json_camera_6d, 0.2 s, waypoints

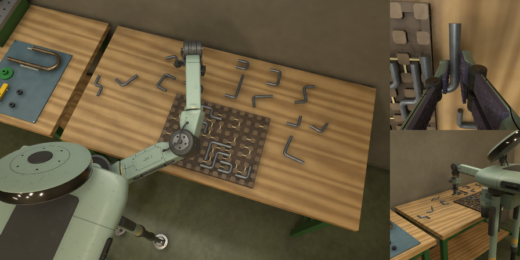R 0 -208 1461, 3 39 92, 28 -89 37, 13. Base. Camera 1332, -3 -39 -92
{"arm": {"position": [0.000, -0.208, 1.461], "rotation": [-0.960, -0.242, 0.139, 0.277, -0.888, 0.368], "gripper": 0.013}, "base": [0.000, 0.000, 0.000]}

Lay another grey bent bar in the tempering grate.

{"arm": {"position": [-0.008, -0.199, 1.456], "rotation": [-0.992, -0.097, 0.078, 0.120, -0.913, 0.389], "gripper": 0.000}, "base": [0.000, 0.000, 0.000]}
